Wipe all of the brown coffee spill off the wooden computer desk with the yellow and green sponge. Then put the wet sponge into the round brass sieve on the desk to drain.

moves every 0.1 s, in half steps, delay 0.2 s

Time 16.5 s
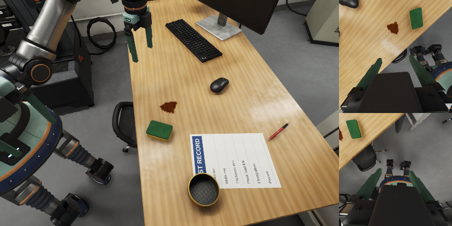C555 R422591299500600500451500413080e380561250 L473600386500600500451500413080e414561421

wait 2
L500504506500498500500
L501508515498494499500
L501514526496492499500
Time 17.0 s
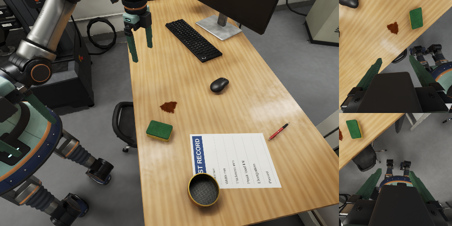C555 R422591299500600500451500413080e380561250 L473600386500600500451500413080e414561421

L502522533496490499500
L503528537494486500500
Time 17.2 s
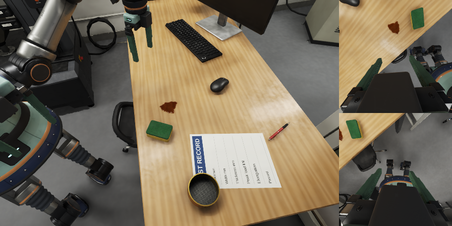C555 R422591299500600500451500413080e380561250 L473601388500600499454499411080e414563422

L502536539494484500500
L503546537494484500500
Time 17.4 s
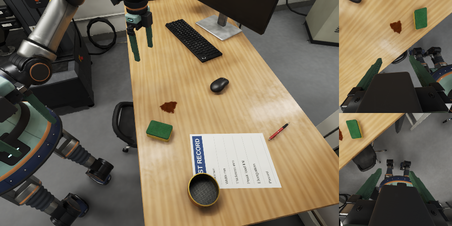C555 R422591299500600500451500413080e380561250 L473603391501600498456498410080e413566425

L504554529491486501500
L507562520490486503500
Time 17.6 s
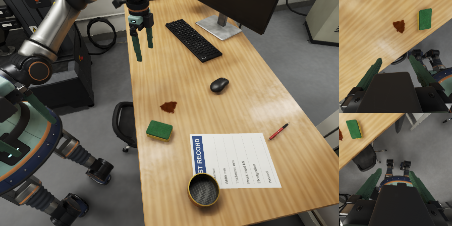C555 R422591299500600500451500413080e380561250 L473607396501600495462496408080e412571428

L510570508492488503500
L512574492492490503500e515572510
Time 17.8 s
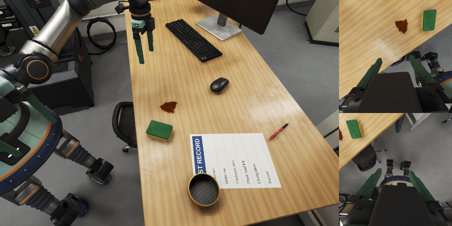C555 R422591299500600500451500413080e380561250 L474615400501600490468491406080e412578432

L514574473492492503500e525580503
L516572457494494504500e531574492
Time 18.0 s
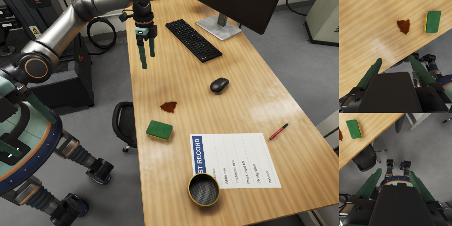C555 R422591299500600500451500413080e380561250 L475623400500599487473488405080e412585434

L516568440496494505500e536568484
Re500498500 L516562429e540560473
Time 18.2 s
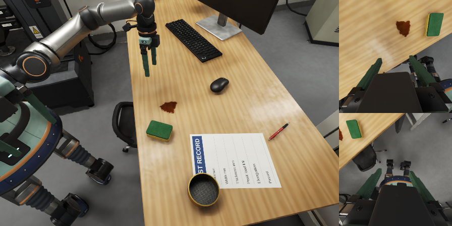C555 R422591300500600500451500413080e380561250 L477631396499599484476485404080e415594434

L516552418e548548465
L516540406e550540457
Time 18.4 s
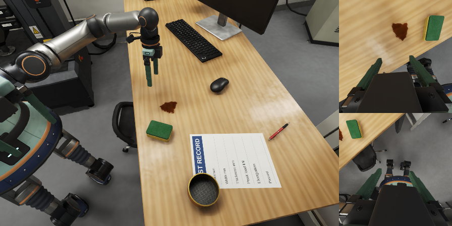C555 R422591299500600500451500413080e380561250 L478638390497599483479483404080e419601432

L515528403503502497500e550528453
L514518407505504493500e550518448
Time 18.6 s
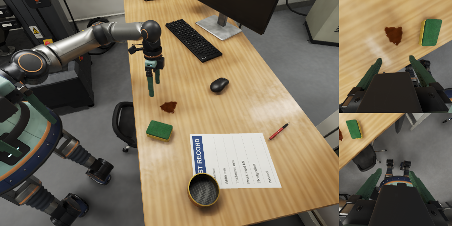C555 R422591300500600499451499413080e380561250 L480644380497599483478483404080e424607429

L513508409506506489500e545510449
L510500416506506489500e539498453
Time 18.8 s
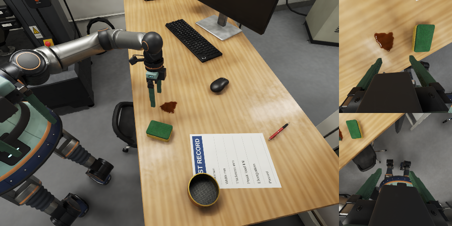C555 R422591299500600499451499413080e380561250 L482646372498599485478485404080e430610423

L509492424507506488500e534492455
L508490434507506488500e532486456
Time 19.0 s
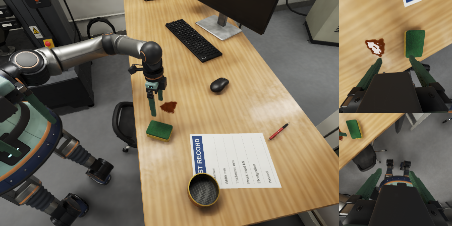C555 R422591299500600499451499413080e379561250 L484647360502599488475489404080e435612417

L504490444507506488500e524486464
L504488455504504489500e517490472
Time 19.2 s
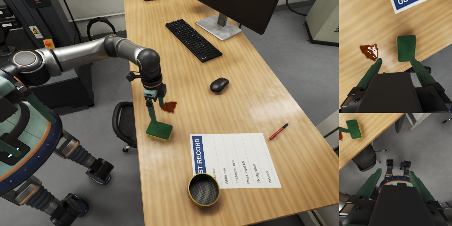C555 R422591300500600499451499413080e380561250 L485646352506599491472493404080e439611412

L503488465504502491500e513492477
L502492477503502493500e511490483
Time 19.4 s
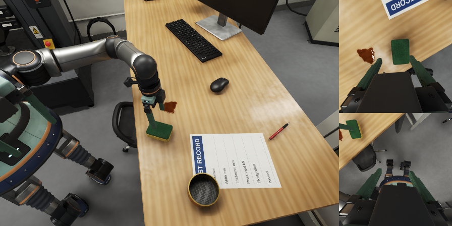C555 R422591299500600499451499413080e380561250 L485645346511599493470497405080e442609408

L501496487
hold
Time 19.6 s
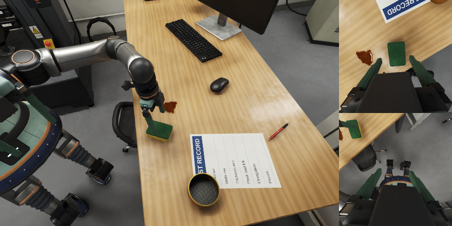C555 R422591299500600499451500413080e380560250 L486644343514599495469499405080e444608405

hold
hold
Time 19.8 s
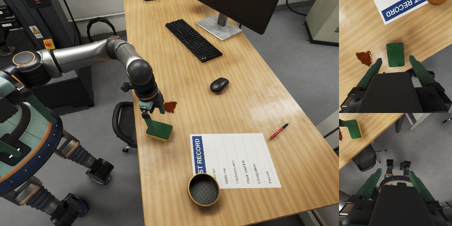C555 R422591299500600499451499413080e379562250 L486643342515599495469500405080e444607404

L502504501
L509520499
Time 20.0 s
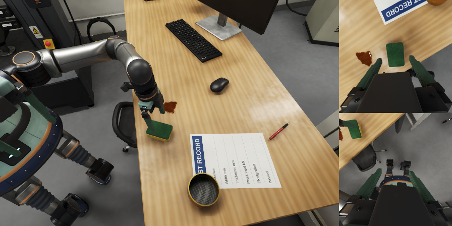C555 R422591299500600499451499413080e379561250 L486643342515599495469500405080e444607404

L515540495
L517556494
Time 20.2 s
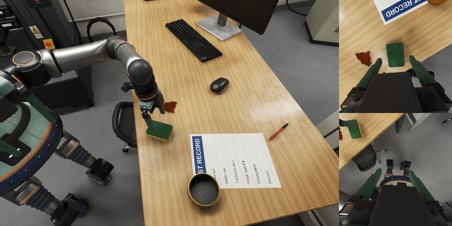C555 R422591299500600499451499413080e379561250 L486644342515599495469500405080e444607404

L514564497500498500500
L510556497
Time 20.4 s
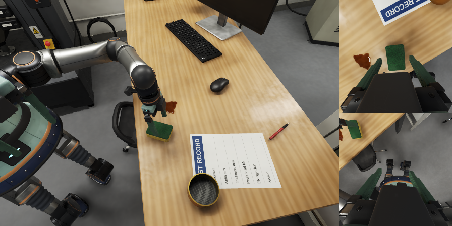C555 R422591299500600499451500413080e379561250 L488649341515599495469500405080e444609404

L505542498
L502522501
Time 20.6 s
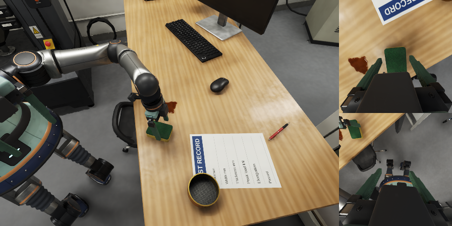C555 R422591299500600499451499413080e379561250 L489656341514599495470500405080e444611404

hold
hold
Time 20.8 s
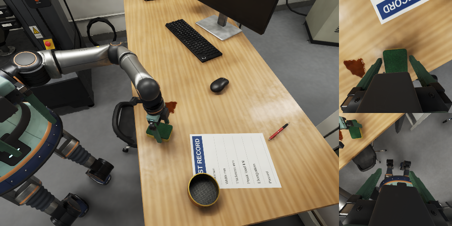C555 R422591299500600499451500413080e379561250 L490660340515599495470500405080e444613403

L500500500500500500463
hold
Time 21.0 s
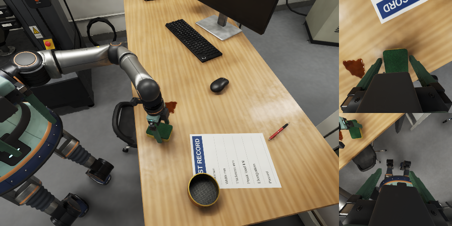C555 R422591299500600499451500413080e379561250 L490660341515599495470500405080e444613404

hold
hold
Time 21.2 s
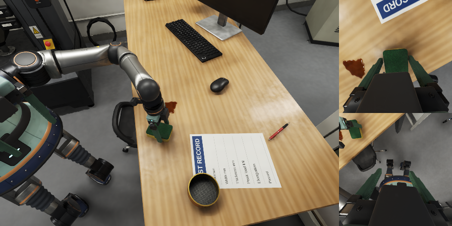C555 R422591299500600500451500413080e379561250 L490660341515599495470500405070e444613404

hold
hold
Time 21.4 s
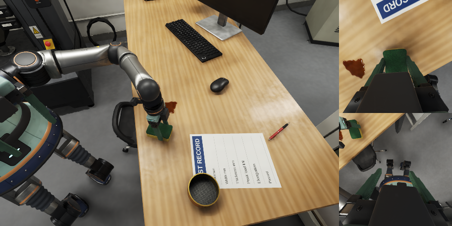C555 R422591299500600499451500413080e379561250 L490660341515599495470500405053e444613404

L500500500500500500497
hold
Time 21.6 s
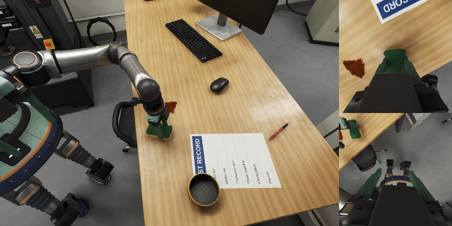C555 R422591299500600499451500413080e379561250 L490660341515599495470500405045e444613404

hold
hold
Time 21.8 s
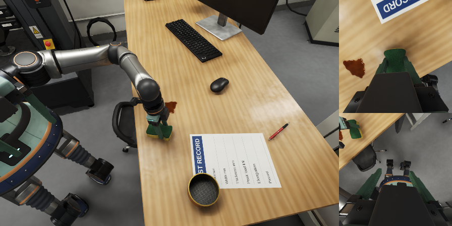C555 R422591299500600499451500413080e379561250 L490660341515599495470500405043e444613404

L502480507502496501500
L504460519502492501500
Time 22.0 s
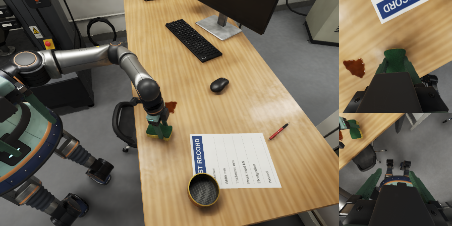C555 R422591299500600499451500413080e379561250 L490660341515599495470500405043e444613404

L507458533500482500503
L498512493500502500500
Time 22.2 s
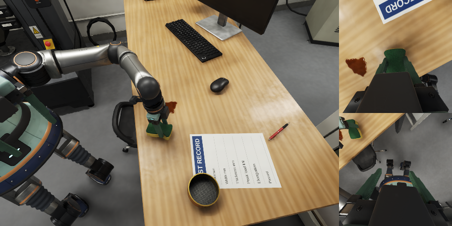C555 R422591299500600499451499413080e379561250 L490657342515599496472500404043e444613404

L496530477500512500497
hold
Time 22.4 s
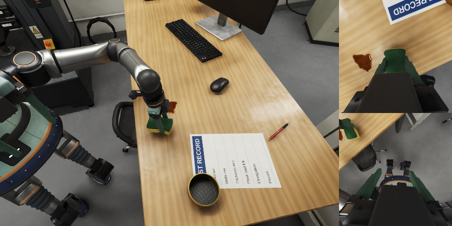C555 R421591299500600499451500413080e379561250 L491654345515599497477500403047e444611405

L500496500
hold
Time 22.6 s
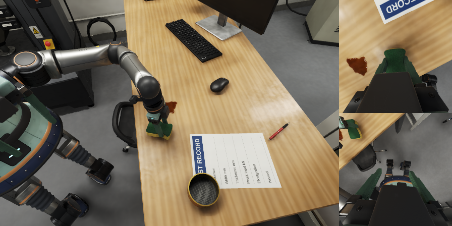C555 R422591299500600500451500413080e379561250 L490658342515599496472500404044e444613404

L500500500500500500497
L502494507500496500500
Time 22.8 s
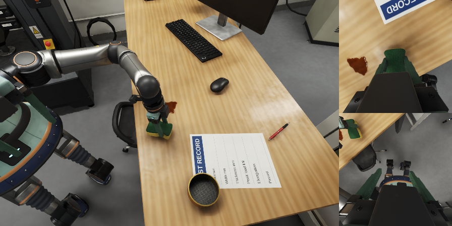C555 R421591300500600499451499413080e379561250 L490657342515599496472500404044e444612404

L505472532500484500500
L511466551498472499500
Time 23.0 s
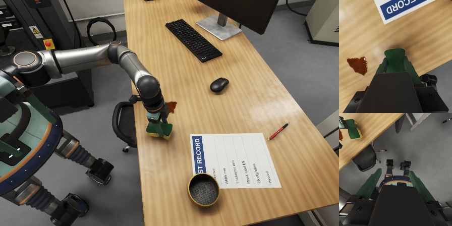C555 R422591299500600500451500413080e379561250 L490657342515599496472500404043e444612404

L497516484500508500500
hold
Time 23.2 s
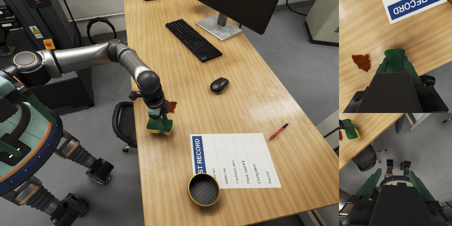C555 R422591299500600500451500413080e379561250 L491654346515599497480500402043e443612405

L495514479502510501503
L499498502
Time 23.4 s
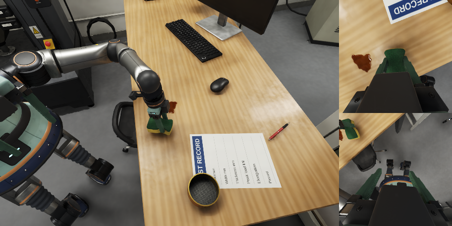C555 R421591300500600499451499413080e379561250 L490657343515599496474500404043e443612405

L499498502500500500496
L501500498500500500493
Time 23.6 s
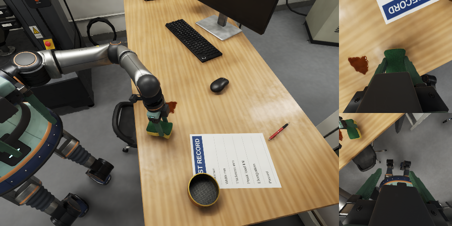C555 R422591300500600500451500413080e379561250 L490657342515599496473500404047e444613404

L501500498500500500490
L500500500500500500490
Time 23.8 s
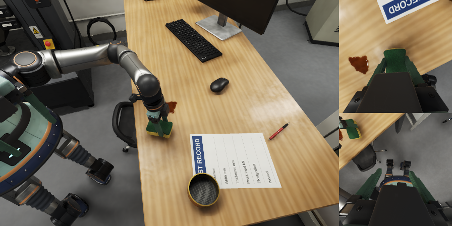C555 R422591299500600499451500413080e379561250 L490657343515599496473500404052e444613404

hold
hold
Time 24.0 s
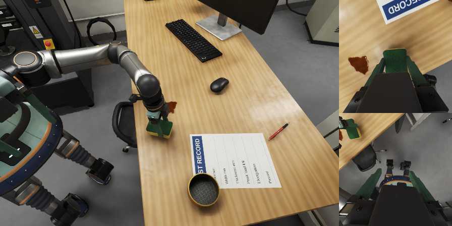C555 R422591299500600499451499413080e379561250 L490657342515599496473500404058e444613404

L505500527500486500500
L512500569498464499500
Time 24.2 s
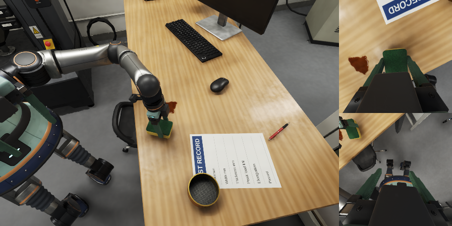C555 R422591299500600500451500413080e379561250 L490657342515599496473500404062e444613404

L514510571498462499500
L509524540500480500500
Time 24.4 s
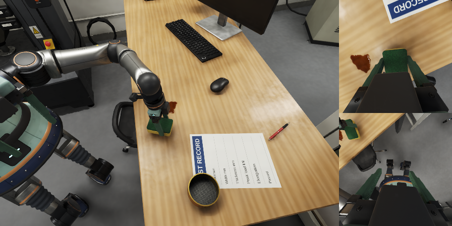C555 R422591299500600500451500413080e379561250 L491657347515599497481500402063e443612405

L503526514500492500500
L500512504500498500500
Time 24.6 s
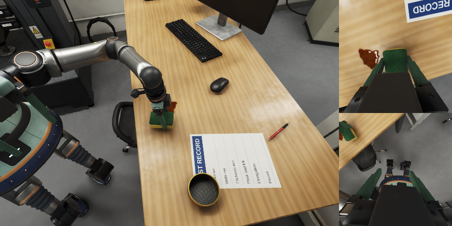C555 R421591300500600499451499413080e379561250 L492658354516599499494500400056e440612410

L499504502500500500495
hold
